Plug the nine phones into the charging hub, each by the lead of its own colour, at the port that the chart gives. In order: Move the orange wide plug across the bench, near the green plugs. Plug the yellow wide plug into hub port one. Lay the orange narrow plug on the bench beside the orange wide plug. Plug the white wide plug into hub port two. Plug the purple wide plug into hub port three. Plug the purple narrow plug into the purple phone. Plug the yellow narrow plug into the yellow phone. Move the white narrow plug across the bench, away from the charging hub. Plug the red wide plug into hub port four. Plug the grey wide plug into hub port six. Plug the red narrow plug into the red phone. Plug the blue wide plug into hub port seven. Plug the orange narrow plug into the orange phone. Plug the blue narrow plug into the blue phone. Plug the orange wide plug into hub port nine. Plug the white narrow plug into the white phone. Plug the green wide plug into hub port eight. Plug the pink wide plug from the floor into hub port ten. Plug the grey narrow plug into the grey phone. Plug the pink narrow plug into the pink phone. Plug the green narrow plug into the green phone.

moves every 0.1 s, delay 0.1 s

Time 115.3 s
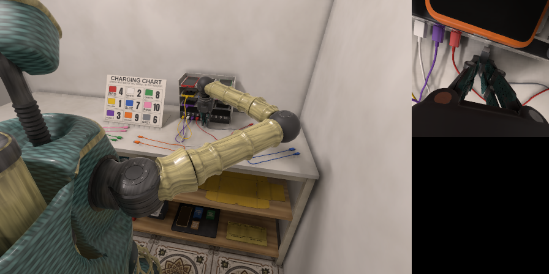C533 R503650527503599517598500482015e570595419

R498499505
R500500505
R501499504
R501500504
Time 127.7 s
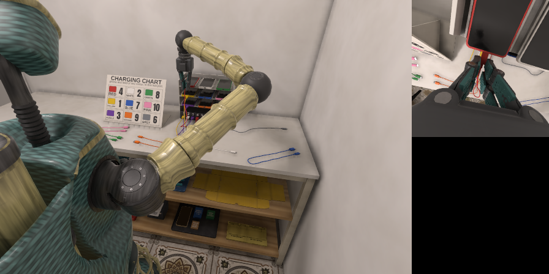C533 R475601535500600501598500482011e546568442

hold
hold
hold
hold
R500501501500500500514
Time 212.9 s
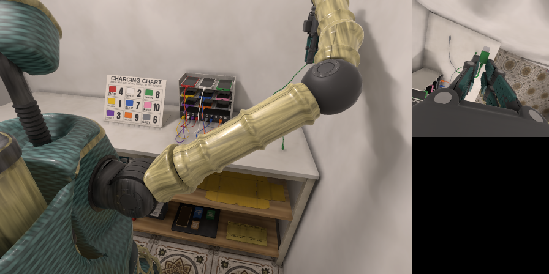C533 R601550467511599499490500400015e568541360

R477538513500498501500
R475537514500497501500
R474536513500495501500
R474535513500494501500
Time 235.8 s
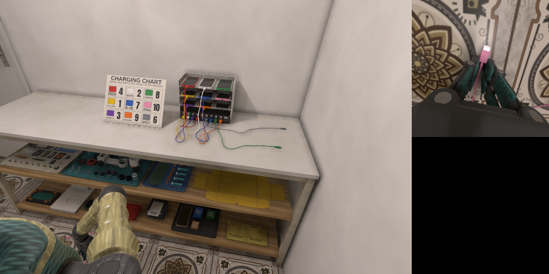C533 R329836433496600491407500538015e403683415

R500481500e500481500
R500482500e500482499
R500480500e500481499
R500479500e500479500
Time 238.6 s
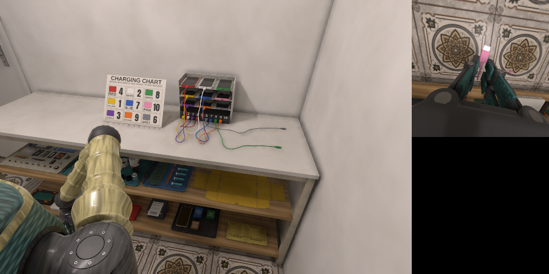C533 R330764430497600493405499532015e406609427

R505437496499491499500
R505439496499489499500e516452501
R505439497500488500500
R505440497500488500500
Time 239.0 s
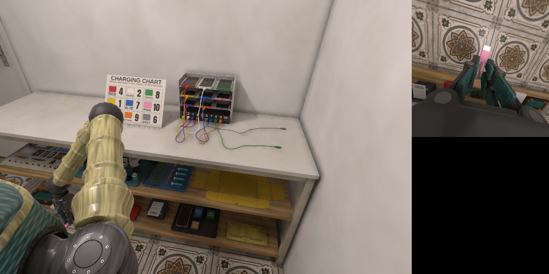C533 R332738429498600493402500517015e413587427

R508440498500487499500
R510440499499487499500
R511440499499487500500
R512440499500487500500
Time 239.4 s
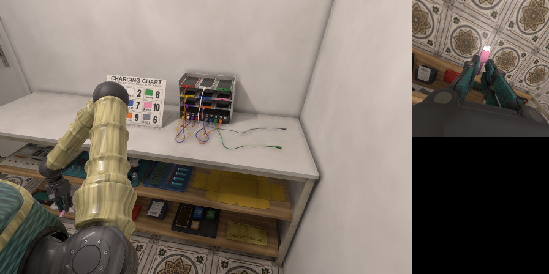C533 R336712428500600494400500499015e425569425

R513440498500487500500
R514440497500487499500
R515441498500487499500
R517442498500487499500e531468489
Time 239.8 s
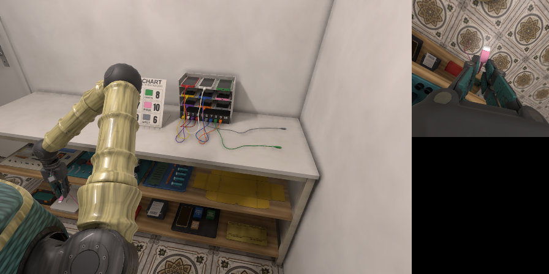C533 R342686427501600495402500479015e439554421

R520442497500487499500
R522442498500487498500
R525442499501487497500
R528443498501487497500
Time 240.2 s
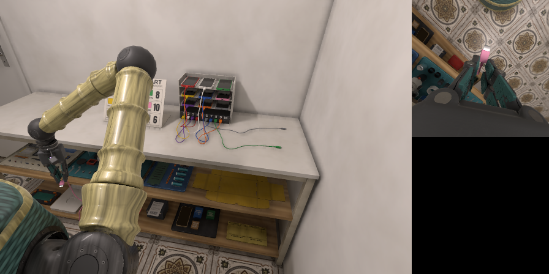C533 R351660425503600497408501461015e454540415

R530443497501487497500
R532445497502487496500
R532447498503487495500
R532450498503487495500
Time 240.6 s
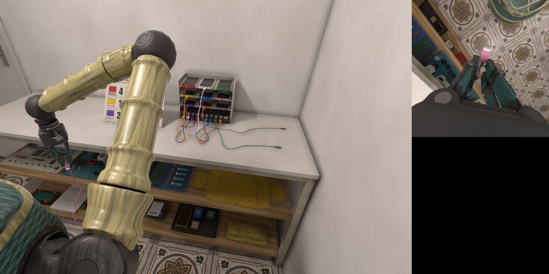C533 R364636424507600501417507444015e471529405

R534450498503487496500
R536450498503487496500
R538450497503487496500
R539450497504488496500
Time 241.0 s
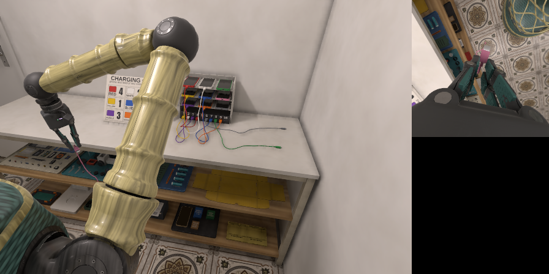C533 R379615422512599508430514430015e488522394

R540450497504488496500
R541452497504487496500
R541454499504487497500
R543456499504487497500
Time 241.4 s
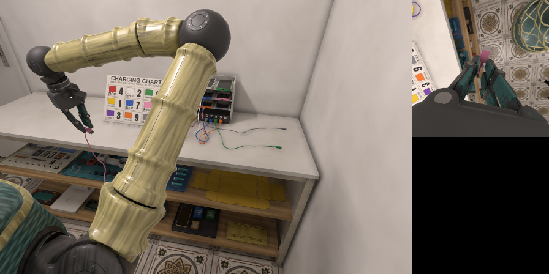C533 R397594420513598517446522419015e507519380

R545458499505487497500
R545459499505487497500e546512473
R545458499505487498500e545516474
R547459499505488498500e543517474
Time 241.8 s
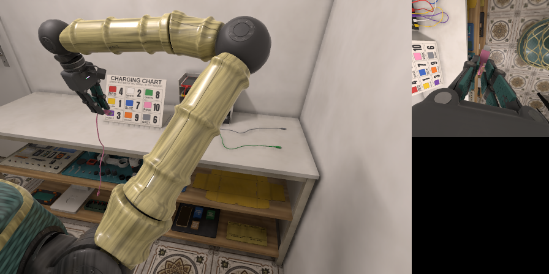C533 R416576419512596527463529412015e527524367

R548459498505488498500
R549460499505487498500
R549460500504487498500
R549461501504488499500
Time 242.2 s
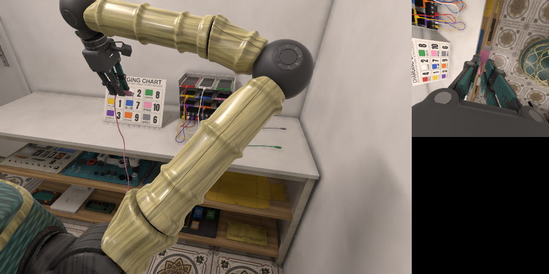C533 R436558417507593536481537409015e544533355

R549463501504488499500
R551465501503488498500
R553467502502489498500
R554470504502491498500
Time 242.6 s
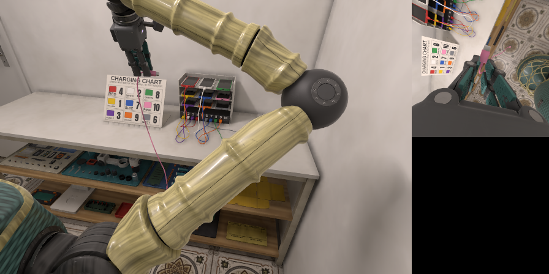C533 R458542417501591541498542409015e556544346

R554472505502493498500e517522489
R554473507501495498500e514519492
R554475509500496498500e511515493
R555477512500498497500
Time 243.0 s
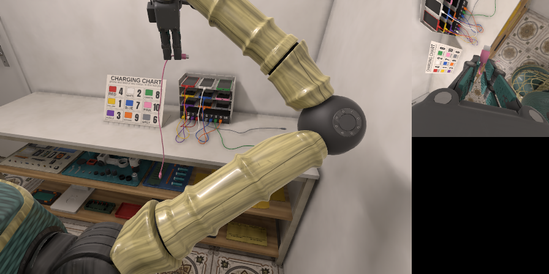C533 R482531418498590543508543410015e563553341

R556479515500499497500
R557482519500500497500
R557487521499501497500
R557491526499501497500
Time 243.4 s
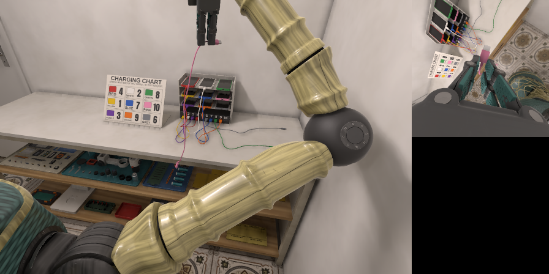C533 R506522424500591543511542410015e565556339

R555494531499501497500e499498500
R552496536498501497500
R549498538498501496500
R548500541498501496500
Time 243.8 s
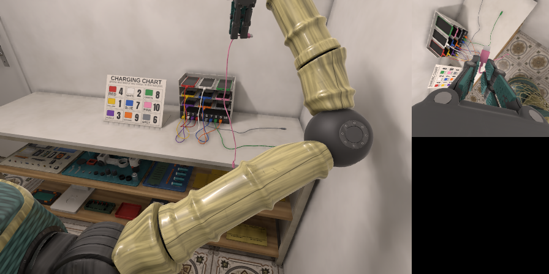C533 R530520437503592539512539409015e563554341

R547502543497502496500
R542503543497502496500
R536503542498501496500
R530503537498501497500
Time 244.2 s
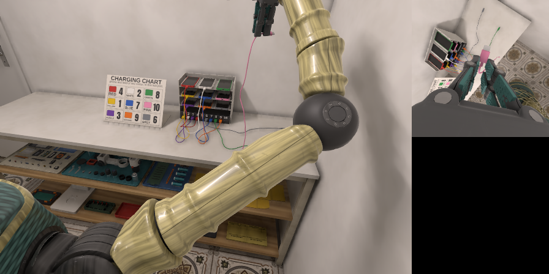C533 R550521455507594534512533406015e557548350

R526504532498501497500
R522504528
R518502523499500498500
R514501518
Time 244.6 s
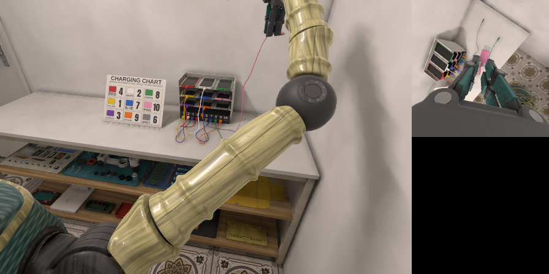C533 R562522468509595531512530405015e550544358

R509501514500501498500
R504501508
R501500502500500499500
hold
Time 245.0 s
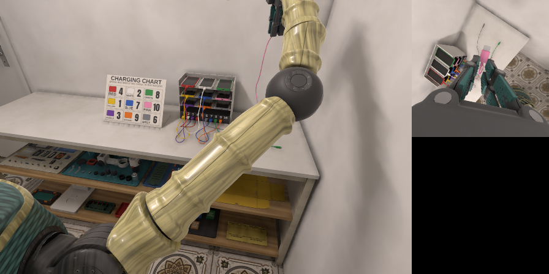C533 R565523473511595531512529405015e547543361

hold
hold
hold
hold
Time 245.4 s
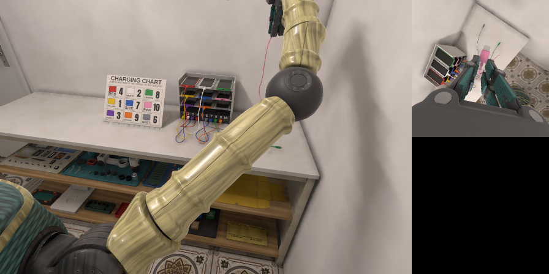C533 R565523473511595531512529405015e547543361

hold
hold
hold
hold
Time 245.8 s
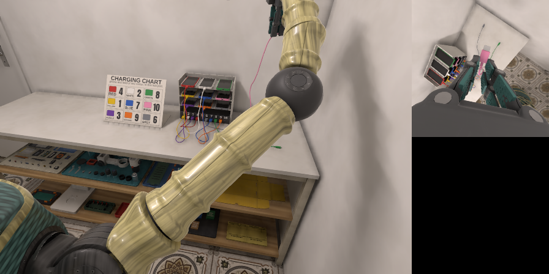C533 R565523473511595530512529405015e547543361

hold
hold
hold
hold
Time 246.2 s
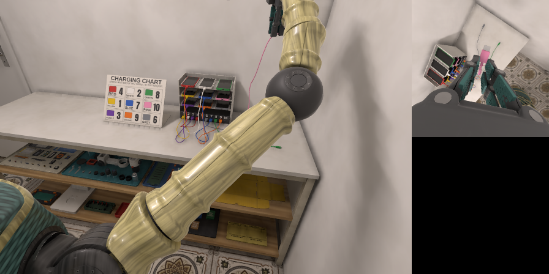C533 R565523473511595530512529405015e547543361

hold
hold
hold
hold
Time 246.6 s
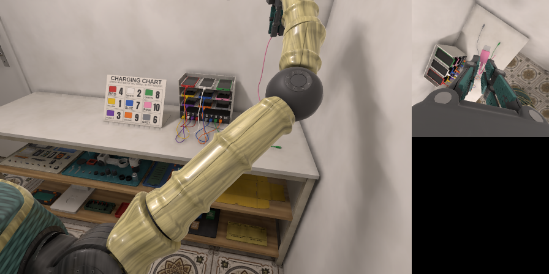C533 R565523473511595530512529405015e547543361

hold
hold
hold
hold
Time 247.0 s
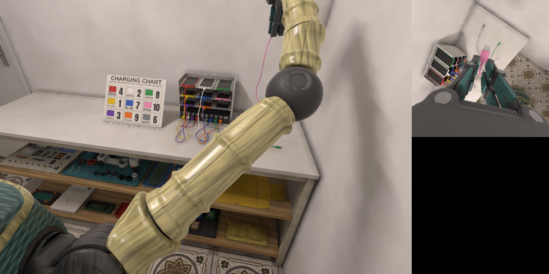C533 R565523473511595530512529405015e547543361

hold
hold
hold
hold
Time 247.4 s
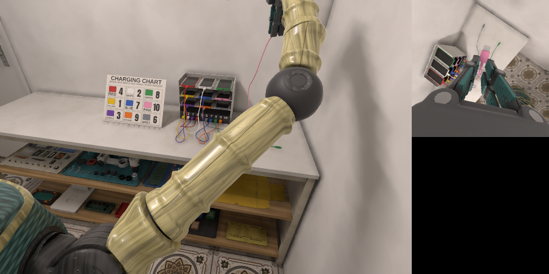C533 R565523473511595530512529405015e547543361

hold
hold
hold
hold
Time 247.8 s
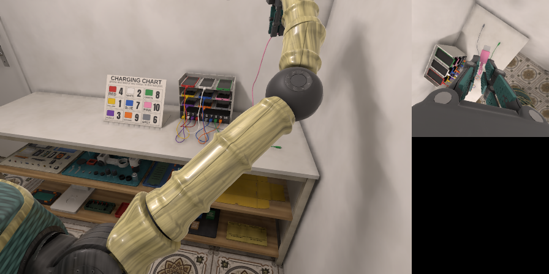C533 R565523473511595530512529405015e547543361

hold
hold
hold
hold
